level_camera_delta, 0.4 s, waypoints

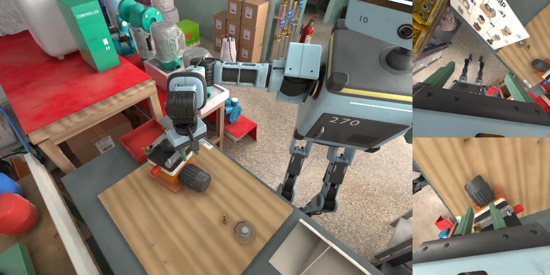R -73 560 437, 0 100 0, -84 0 -55, 36. L 414 293 242, 0 100 0, -96 0 28, 110. Base. Camera 772, -3 74 67, 100 3 0

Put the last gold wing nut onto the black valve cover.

R577569398499532500500 L500500500 B500500500
